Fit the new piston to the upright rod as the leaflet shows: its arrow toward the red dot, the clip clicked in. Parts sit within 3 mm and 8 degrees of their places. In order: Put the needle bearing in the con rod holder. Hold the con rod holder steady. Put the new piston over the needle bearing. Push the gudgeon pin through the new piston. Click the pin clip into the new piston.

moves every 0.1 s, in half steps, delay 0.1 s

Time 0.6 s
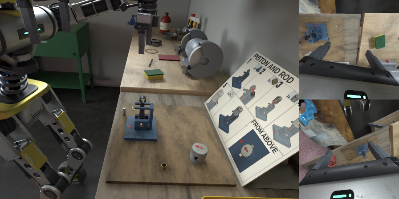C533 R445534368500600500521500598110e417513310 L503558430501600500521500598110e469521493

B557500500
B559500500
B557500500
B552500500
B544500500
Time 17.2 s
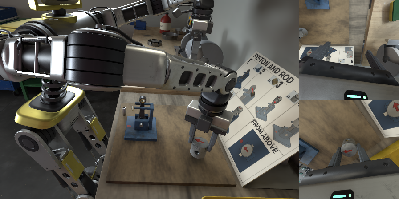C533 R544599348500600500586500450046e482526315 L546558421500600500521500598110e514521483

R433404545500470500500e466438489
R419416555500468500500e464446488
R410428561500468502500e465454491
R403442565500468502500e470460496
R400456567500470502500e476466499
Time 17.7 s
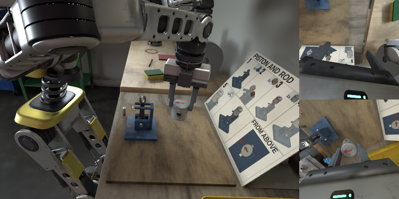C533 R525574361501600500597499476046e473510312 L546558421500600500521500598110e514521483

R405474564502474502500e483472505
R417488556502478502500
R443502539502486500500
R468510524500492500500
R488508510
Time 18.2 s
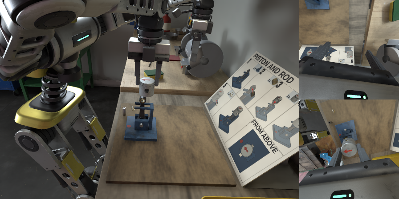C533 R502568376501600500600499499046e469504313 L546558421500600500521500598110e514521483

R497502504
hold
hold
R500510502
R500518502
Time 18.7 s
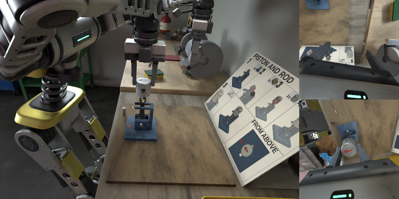C533 R501569378501600500600499500046e469503313 L546558421500600500521500598110e514521483

R500522502
R500522500
R500520500
R500516500
R500512500
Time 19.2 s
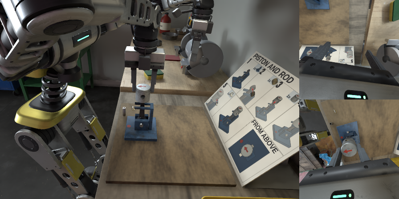C533 R500575378500600500600500500046e471506313 L546558421500600500521500598110e514521483

R500512500
R500514500
R500516500
R500516500
R500514500
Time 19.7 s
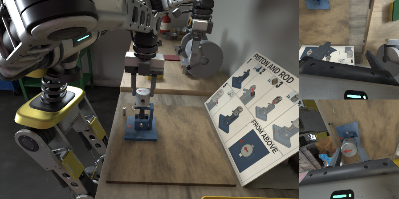C533 R500579378500600500600500500046e472507314 L546558421500600500521500598110e514521483

R500508500
hold
hold
R500502500500500500516
hold
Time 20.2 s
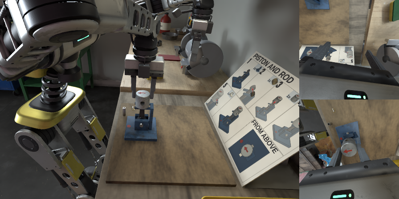C533 R500580378500600500600500500047e473508314 L546558421500600500521500598110e514521483

hold
hold
R500492500
R500478502
R497452504500498500500e485478503
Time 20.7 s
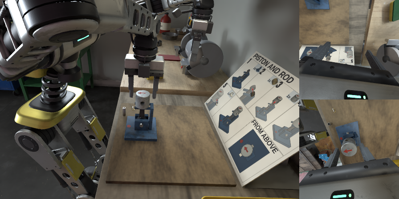C533 R500579378500600500600500500062e473508314 L546558421500600500521500598110e514521483

R492424507500496500500e476466505
R476426528500494500472e485464515
R449456557500492502500e501466535
R439508569500490502500e517478546
R448560561500490500500e531498547
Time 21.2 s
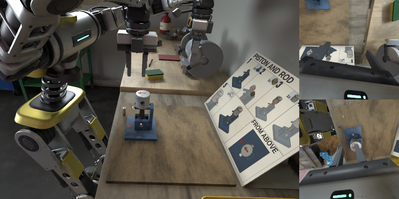C533 R493565387500600500600500506034e470500318 L546558421500600500521500598110e514521483

R462596543500490500500e542516545
R471612531502492500500e546528544
R479608522502494500500e545534540
R487598514e539536537
R492576507e529530529
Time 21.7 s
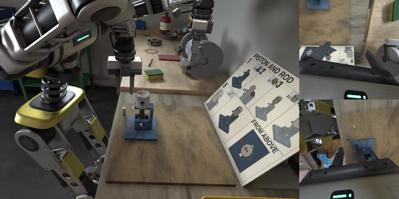C533 R484592397500600500599500513034e480504331 L546558421500600500521500598110e514521483

R495550503e517518518
R498526502
R500510500
hold
hold
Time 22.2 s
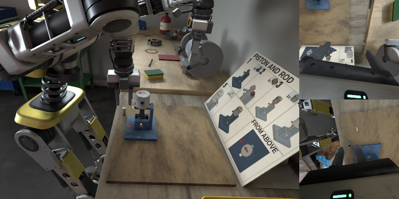C533 R483601397500600500599500513034e485509336 L546558421500600500521500598110e514521483

R500508500
R502518500
R502522500
R500520500
R500516500
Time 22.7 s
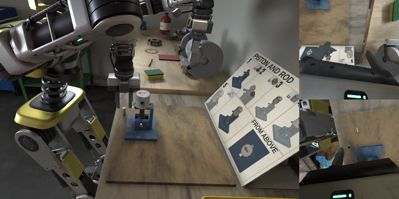C533 R483605397500600500599500513034e486510337 L546558421500600500521500598110e514521483

R500510500
hold
R500502500
R500500500500500500466
R500500500
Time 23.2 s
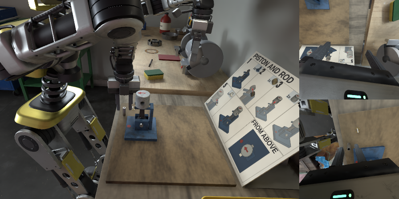C533 R483607397500600500599500513034e487512338 L546558421500600500521500598110e514521483

hold
hold
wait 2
R498486500
R496466497
R489438485
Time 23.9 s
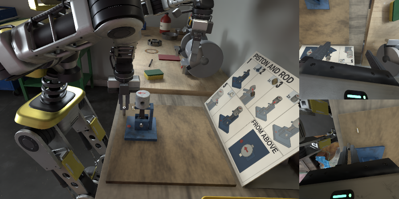C533 R483606397500600500599500513011e487511337 L546558421500600500521500598110e514521483

R481420472504500501500e453458441
R478428461522500503500e433472398
R479442455540502504500e415510358
R481450453548502504500
R492462451550502504500
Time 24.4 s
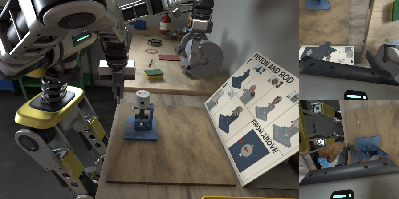C533 R478588389499599516599499512011e471506314 L546558421500600500521500598110e514521483

R500474449550504504500
R507478446550504504500
R517478440556504506500
R528482426570504507500
R543490419581504505500
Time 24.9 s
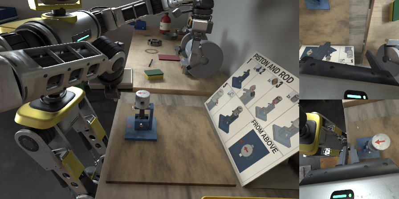C533 R479579375496578563600498508011e437532283 L546558421500600500521500598110e514521483

R560502419585506505500
R573512434579506504500
R579520465569506502500e576528508
R566522496551504500500
R537512518529502500500
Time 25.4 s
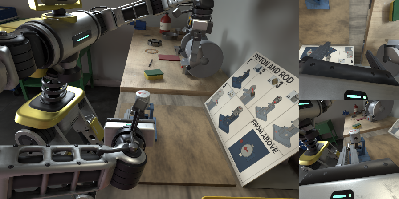C533 R496581356498514599600500502011e433546281 L546558421500600500521500598110e514521483

R514504523515502499500
hold
R499498504
R500498502
hold
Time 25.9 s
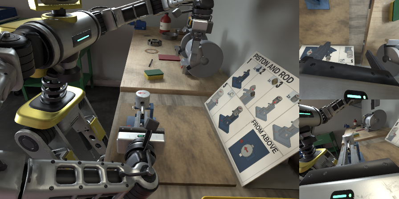C533 R501583359500500600600500500011e440550283 L546558421500600500521500598110e514521483

R499500506
R499500516
R497500522
R498500520
R501500516
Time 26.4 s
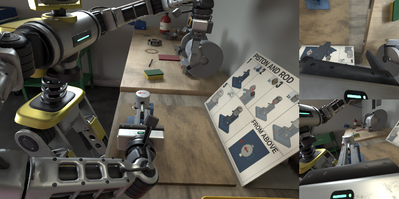C533 R500583362500500600600500500011e441550283 L546558421500600500521500598110e514521483

R499500514
R499500512
R500500508
R501500504
R500500502
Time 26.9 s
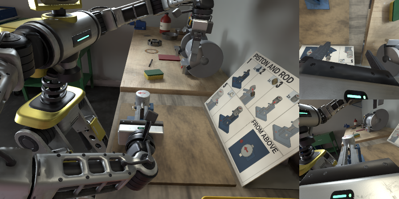C533 R500583366500500600600500500011e442551283 L546558421500600500521500598110e514521483

hold
hold
R501500506
R499500512
R499500514
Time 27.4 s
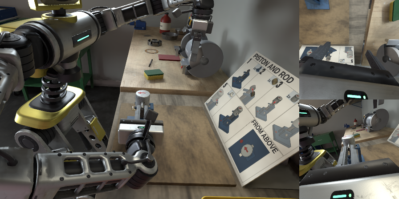C533 R500583367500500600600500500011e442551283 L546558421500600500521500598110e514521483

R499500512
R501500513
R501500515
R499500514
R500498510
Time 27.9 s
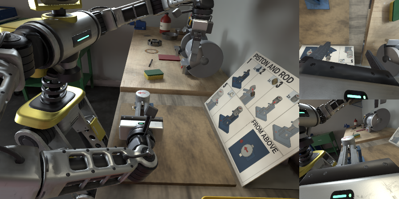C533 R500583371499500600600500501011e444551284 L546558421500600500521500598110e514521483

R501498506
R501500506
hold
hold
hold
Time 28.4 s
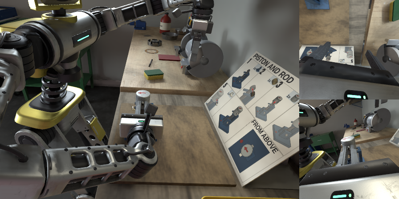C533 R501583372500500600600500500011e445552284 L546558421500600500521500598110e514521483

R500500500500500500514
hold
hold
hold
R500498492500500500503
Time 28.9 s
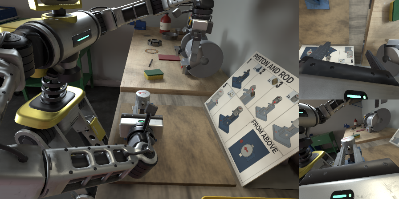C533 R501583372500500600600500500025e445552284 L546558421500600500521500598110e514521483

R499496477
R497480467492492490500e493478496
R492450461479476475500e497454495
R485434493467462462500
R478436548460452455500
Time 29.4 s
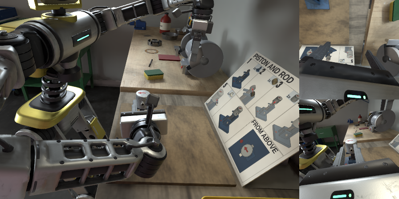C533 R499575365489511599598488513028e443546283 L546558421500600500521500598110e514521483

R473452588457448450500
R472478603454448447500
R474504603454446445500e598422570
R479522602456446446500e599416592
R482542594456446448500e591420611
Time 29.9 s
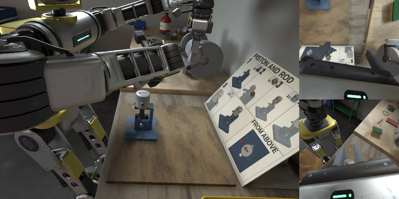C533 R492569390463562569563463568028e463529295 L546558421500600500521500598110e514521483

R486564585454448447500
R492586568454448445500
R497608544456448446500
R501614523461452453500e536468632
R505604507467460460500e522478619
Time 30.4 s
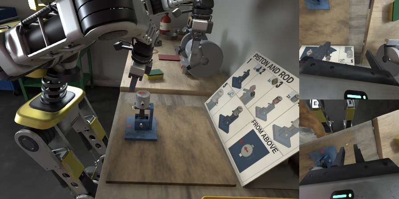C533 R490591408482597517503483599028e484511330 L546558421500600500521500598110e514521483

R506582499478472471500e512490590
R504554499487484483500e507500555
R502528498494494491500
hold
R500502500500500500500
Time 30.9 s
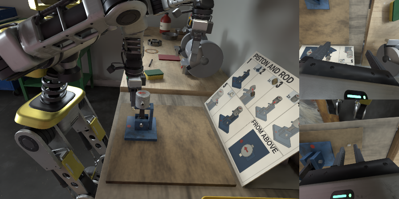C533 R491608409500600500483500599028e488508352 L546558421500600500521500598110e514521483

R500500500
hold
R498504500500502500500
R498514500500504500500
R500520502500506500500
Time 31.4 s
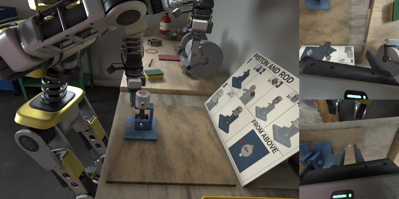C533 R491609408500600500484500599028e488509352 L546558421500600500521500598110e514521483

R502522500
R500518500500502500500
R500512500
R500508500
hold
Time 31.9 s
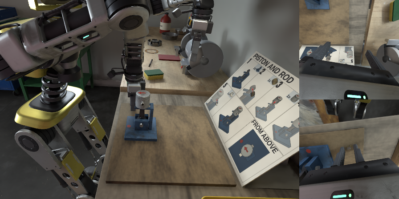C533 R491613409500600500486500599028e489511354 L546558421500600500521500598110e514521483

R500500500
R500498500500500500472
hold
R500500500
hold
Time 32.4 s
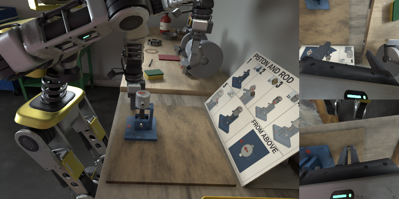C533 R491613409500600500486500599010e489511354 L546558421500600500521500598110e514521483

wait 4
R500486500
R498468498
R491440494
R482416490504504503500e470454457
R470406477518520520500e467472405
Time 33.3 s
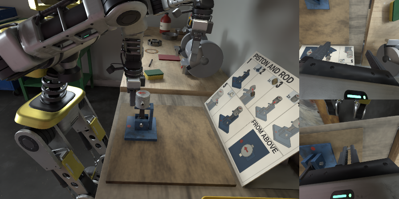C533 R490606408500600500486500599010e487507351 L546558421500600500521500598110e514521483

R463408464533538540500
R469424444541546549500
R479444432542548552500
R489460428544550552500
R497470426544550552500
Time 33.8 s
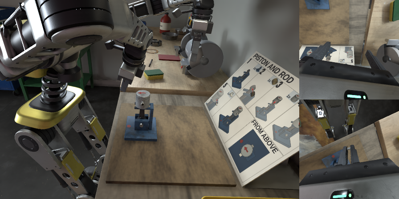C533 R482584396473590533524473593010e475512313 L546558421500600500521500598110e514521483

R506478424543548550500e405580398
R514484425543548550500
R520488424543548550500
R529494422543548550500
R539502422543548550500
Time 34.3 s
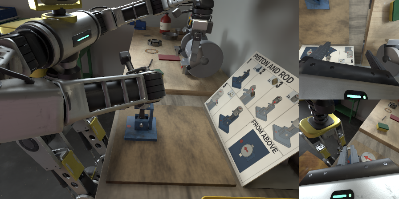C533 R485577375466549580577466554010e449535286 L546558421500600500521500598110e514521483

R548510428541548549500
R557522455538544545500e491530496
R560530486531536535500e517530506
R543522511520524523500e519526506
R518510522512514513500e511514504
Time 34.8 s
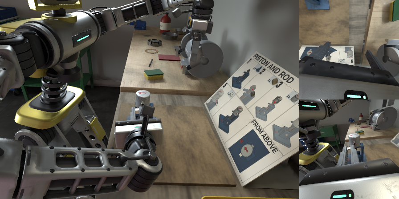C533 R498581360493505600600494508010e442546283 L546558421500600500521500598110e514521483

R505502517
hold
hold
hold
R498500512
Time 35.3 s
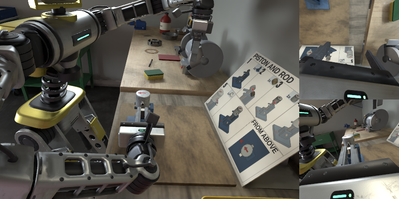C533 R501582363499500600600500501010e443548283 L546558421500600500521500598110e514521483

R499502522
R499502522
R500500518
R501500516
R499500512
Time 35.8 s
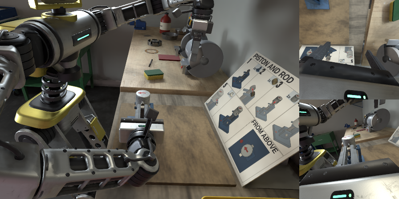C533 R501583368499500600600499501010e445549284 L546558421500600500521500598110e514521483

R500500510
R500500510
R500500508
R501500506
R499500504
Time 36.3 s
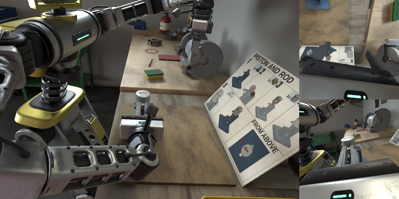C533 R501583371499500600600499501010e446549284 L546558421500600500521500598110e514521483

R499500504
R499500504
R501500506
hold
hold
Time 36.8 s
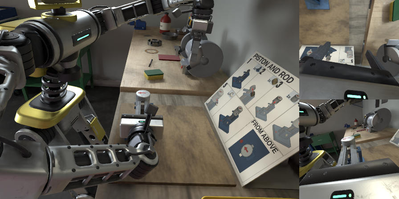C533 R501583372499500600600499501010e446549285 L546558421500600500521500598110e514521483

hold
R500500502
R500500500
R500500498
R501500496
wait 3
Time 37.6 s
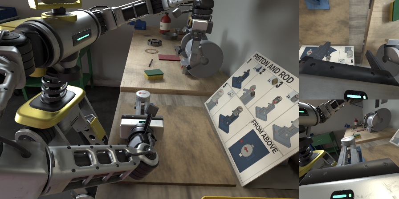C533 R501583371499500600600499501010e446549284 L546558421500600500521500598110e514521483

R500500500500500502524
hold
R500500500500500500500
hold
R499500496
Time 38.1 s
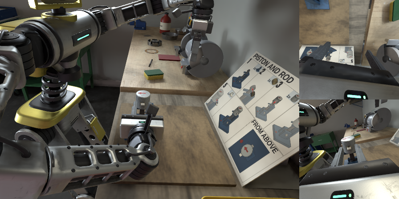C533 R501583371499500600600500501034e446549284 L546558421500600500521500598110e514521483

R499498485
R501496467
R501490445
R500484431e473484490
R501478429
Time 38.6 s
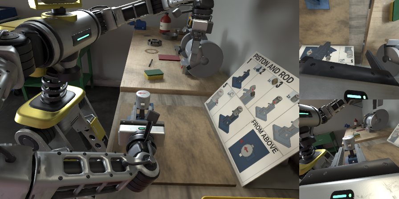C533 R501581362499500600600500501034e442548283 L546558421500600500521500598110e514521483

R500476441
R500480461
R500488480
hold
R500500498
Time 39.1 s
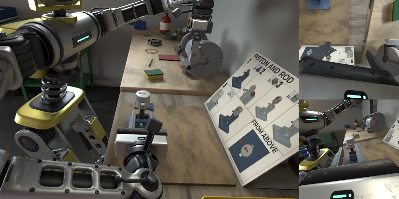C533 R501576350499500600600500501034e437546282 L546558421500600500521500598110e514522483

hold
R500500500
hold
hold
hold
